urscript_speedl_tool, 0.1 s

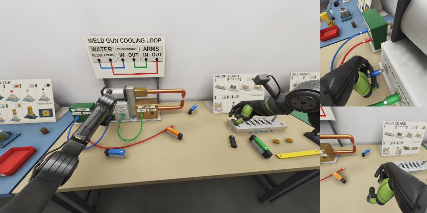R 299 305 348, -50 86 6, 36 15 92, 19, tips 17 23 106, 17 71 108, 6 44 74, -10 40 66, -22 39 59. L -319 471 527, 20 90 40, 96 -25 9, 1, tips 18 -37 105, 18 -61 107, 6 -45 63, -11 -43 56, -22 -42 51. Base. Head -4 34. Camera 519, 0 56 83, 100 0 0

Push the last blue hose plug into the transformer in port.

speedl(in_tool([0.000, 0.000, 0.000, 0.00, 0.00, 0.00]), a=5) # right
rq_move(203) # right
set_thumb([0.000, 0.000, 0.000]) # right
set_index([0.000, 0.000, 0.000]) # right
set_middle([0.000, 0.000, 0.000]) # right
set_ring([0.000, 0.000, 0.000]) # right
set_little([0.000, 0.000, 0.000]) # right
speedl(in_tool([0.023, 0.011, 0.001, 0.00, 0.00, 0.00]), a=5) # left
rq_move(255) # left
set_thumb([0.000, 0.000, 0.000]) # left
set_index([0.000, 0.000, 0.000]) # left
set_middle([0.000, 0.000, 0.000]) # left
set_ring([0.000, 0.000, 0.000]) # left
set_little([0.000, 0.000, 0.000]) # left
set_base([0.000, 0.000, 0.00])
set_head([0.00, 0.00])
